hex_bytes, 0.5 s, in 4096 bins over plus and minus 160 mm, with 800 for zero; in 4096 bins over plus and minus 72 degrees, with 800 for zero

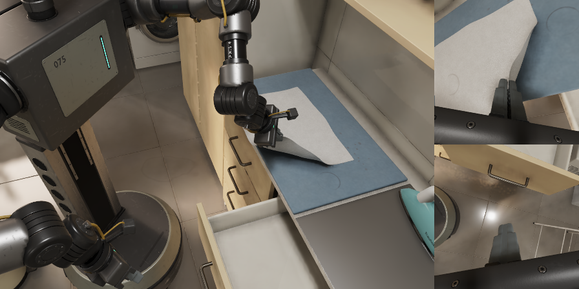R -181 774 314, 43 90 5, 68 -28 -68, 0. L 184 746 725, 48 80 35, -15 47 -87, 2. Camera 1715, 0 73 68, 100 0 0

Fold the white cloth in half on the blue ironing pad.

800800800800800800FE971954C83D8188195D4FFF
